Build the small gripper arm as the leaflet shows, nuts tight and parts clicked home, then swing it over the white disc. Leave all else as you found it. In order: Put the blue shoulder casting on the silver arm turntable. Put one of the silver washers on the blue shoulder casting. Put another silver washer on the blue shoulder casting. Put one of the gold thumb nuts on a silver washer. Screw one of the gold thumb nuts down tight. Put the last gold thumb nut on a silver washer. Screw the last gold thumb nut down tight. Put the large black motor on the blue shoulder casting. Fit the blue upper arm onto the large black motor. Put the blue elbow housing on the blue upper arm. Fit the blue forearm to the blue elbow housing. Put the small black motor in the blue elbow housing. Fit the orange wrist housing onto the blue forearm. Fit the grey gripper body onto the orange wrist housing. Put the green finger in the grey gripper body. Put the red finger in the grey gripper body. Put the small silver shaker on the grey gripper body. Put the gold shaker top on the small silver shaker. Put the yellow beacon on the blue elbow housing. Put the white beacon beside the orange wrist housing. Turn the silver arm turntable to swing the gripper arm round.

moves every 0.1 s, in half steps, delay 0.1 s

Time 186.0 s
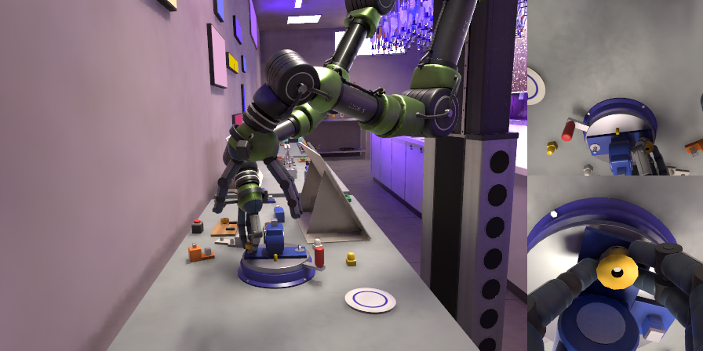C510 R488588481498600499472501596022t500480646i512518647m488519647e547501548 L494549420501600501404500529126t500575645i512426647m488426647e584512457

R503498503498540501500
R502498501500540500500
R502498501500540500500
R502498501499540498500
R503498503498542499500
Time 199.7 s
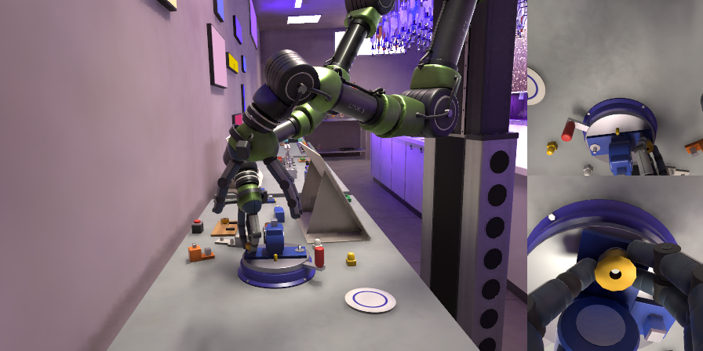C510 R488589481499600499480500598021t500479646i512517647m488517647e549503549 L494549420501600501404500529126t500575645i512426647m488426647e584512457

R503498503498582499500
R503498503498568501500
R502498501498544501500
hold
hold
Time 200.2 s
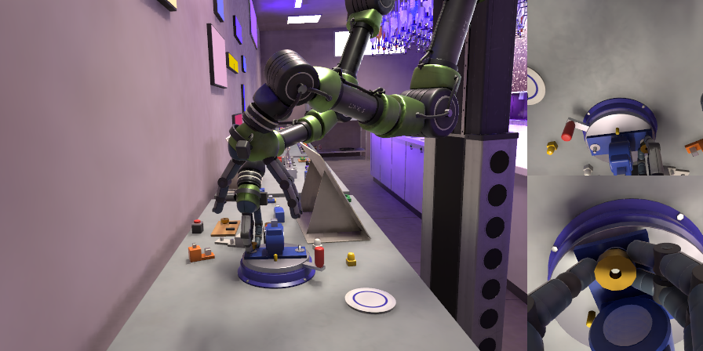C510 R488589481499600499526501597021t500480646i512517647m488517647e555507553 L493549420501600501404500529126t500575645i512426647m488426647e584512457

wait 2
Rt500506498i500495498m500497499
Rt500502500i500498500m500499500
Rt500499500i500501500m500501500
Rt500498500i500502500m500502500
Rt500497500i500503500m500503500
Rt500496500i500504500m500504500
Ri500505500m500505500
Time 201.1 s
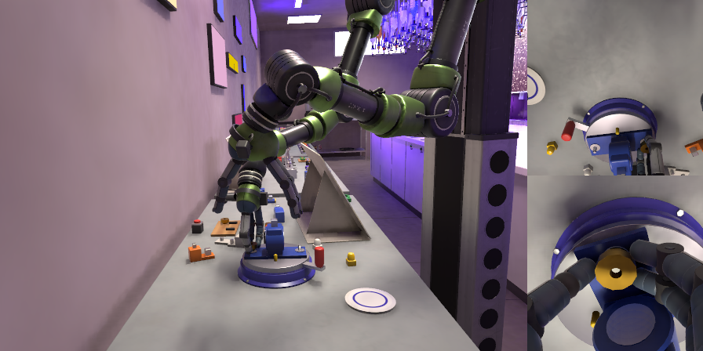C510 R488589481499600499527502596026t500477646i512520647m488519647e555507553 L493549420501600501404500529126t500575645i512426647m488426647e584512457

hold
Rm500502500
hold
Rt500501500i500500499
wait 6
R501498504500486500500
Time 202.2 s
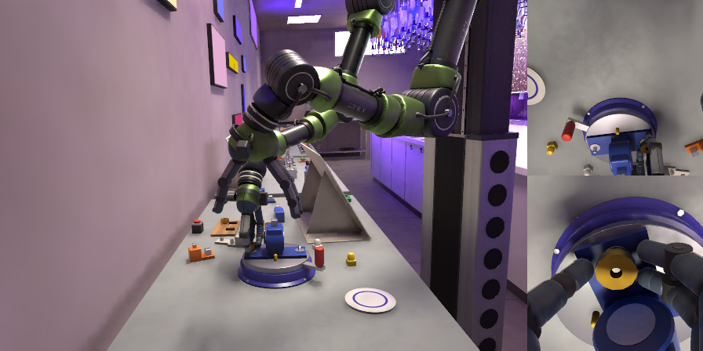C510 R488589481499600499527502596032t500475646i512524646m488524647e555507553 L493549420501600501404500529126t500575645i512426647m488426647e584512457

R501498504500462500500
R501498504500438500500
R501498502500438500500
R502498501500458500500
hold
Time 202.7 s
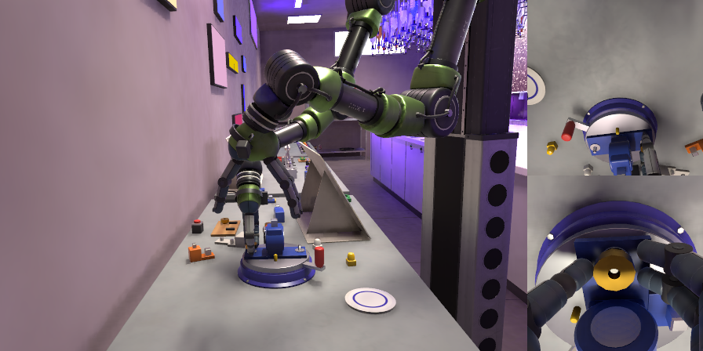C510 R488589481499600499495501600032t500475646i512524646m488524647e550504550 L493549420501600501404500529126t500575645i512426647m488426647e584512457

hold
hold
hold
R501498502
hold
hold
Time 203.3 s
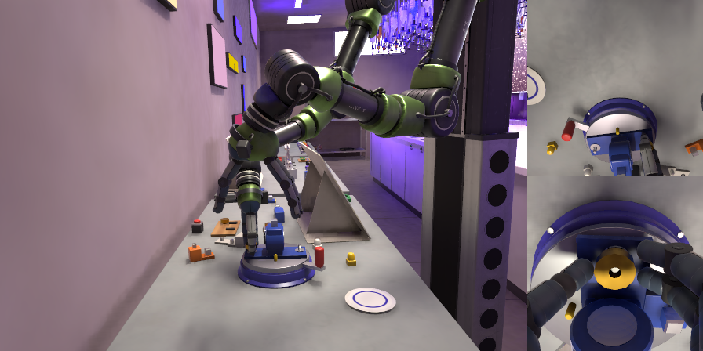C510 R488589481499600499493501600032t500475646i512524646m488524647e550504550 L494549420501600501404500529126t500575645i512426647m488426647e584512457

hold
hold
Rt500506500i500496501m500494500
hold
Rt500506500i500495500
Rt500501500i500494500m500494500
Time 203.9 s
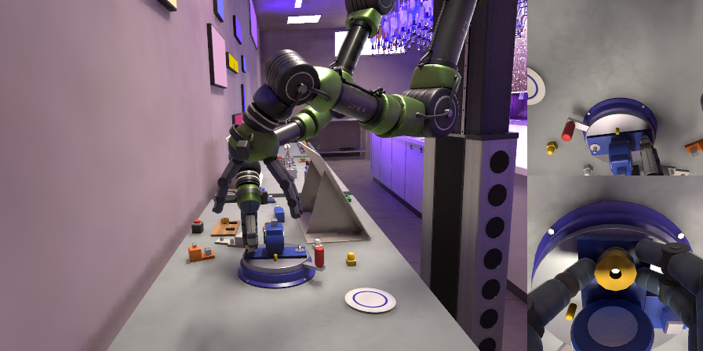C510 R488589481499600499493501600026t500478646i512522647m488520647e550504550 L494549420501600501404500529126t500575645i512426647m488426647e584512457

Rt500501499i500494499m500499499
Ri500494500m500499499
Rt500503499i500499499m500497499
Rt500507498i500497499m500495499
Rt500508498i500497498m500494499
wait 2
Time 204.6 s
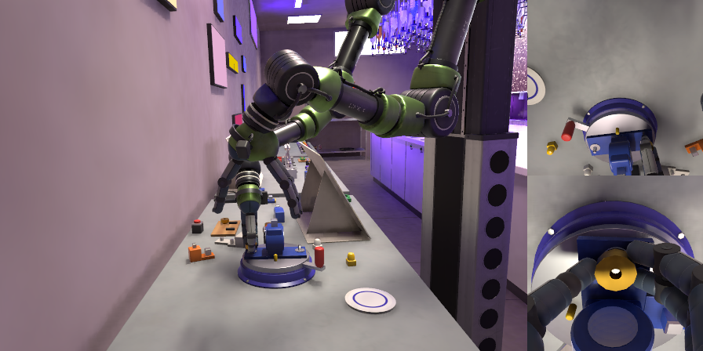C510 R488589481499600499493501600022t500480646i512517646m488519647e550504550 L493549420501600501404500529126t500575645i512426647m488426647e584512457

Ri500496499
hold
hold
Rt500507498
Rm500494498
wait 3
Rt500508497
hold
Ri500495498
Rm500493498
hold
hold
R501498504498514501500
R501498504498538501500
R501498504500562500500
R503498503500562500500
hold
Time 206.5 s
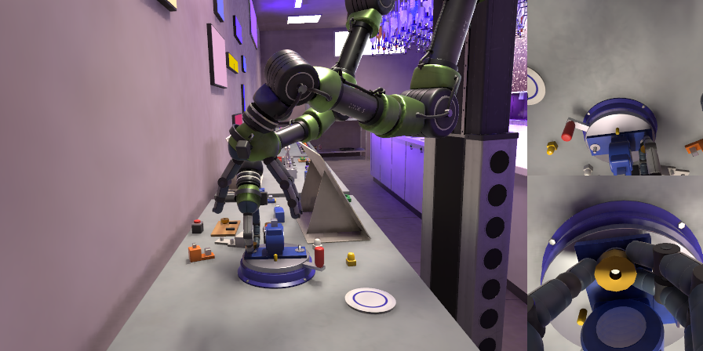C510 R488589481499600499519501598021t500480646i512516646m488518647e554506552 L494549420501600501404500529126t500575645i512426647m488426647e584512457

R502498501498520501500
hold
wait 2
Rt500506498i500497499m500495498
Rt500502500i500499500m500498500
Rt500499500i500501500m500501500
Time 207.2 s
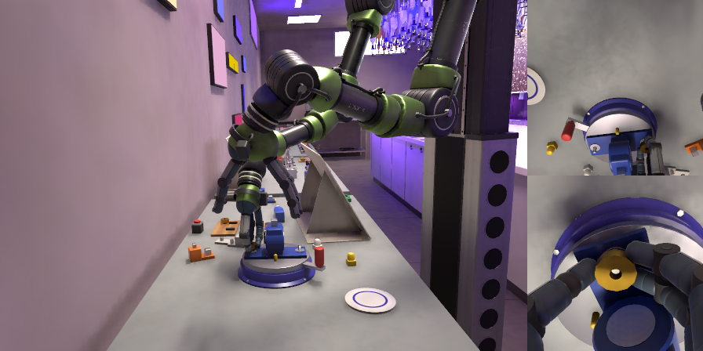C510 R488589481499600499528502596023t500479646i512517646m488519647e555507553 L493549420501600501404500529126t500575645i512426647m488426647e584512457

Rt500498500i500502500m500502500
Rt500497500i500503500m500503500
Rt500496500i500504500m500504500
hold
Rt500499500i500504500m500503500
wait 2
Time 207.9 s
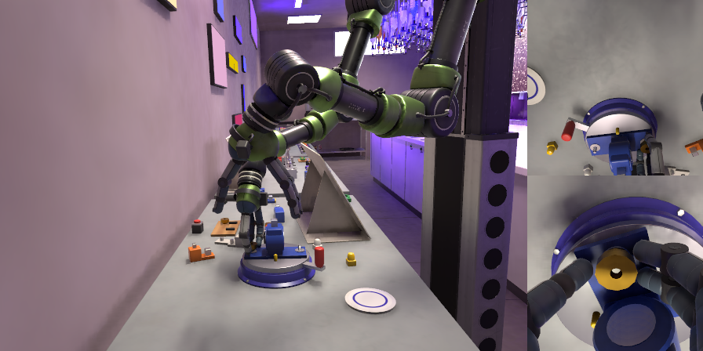C510 R488589481499600499528502596032t500475646i512522646m488524647e555507553 L494549420501600501404500529126t500575645i512426647m488426647e584512457

Rm500500499
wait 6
R501498504500486500500
R501498504500462500500
R501498504500438500500
R502498501500424500500
